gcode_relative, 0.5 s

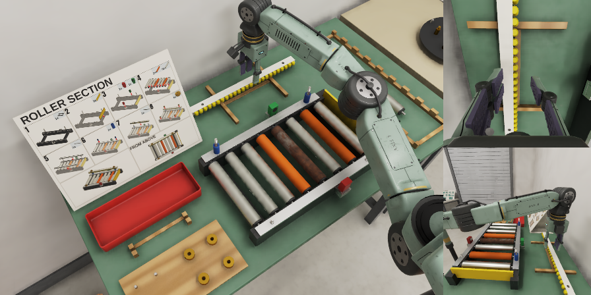R 909 -49 937, 1 -1 -100, -100 -1 -1, 44. Base. Camera 236 486 1815, 46 -29 -84, -55 -84 -2

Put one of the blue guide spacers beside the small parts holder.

G91 G1 X-59.5 Y-24.5 Z56.4 A0.0 B0.0 C0.0 S32.0
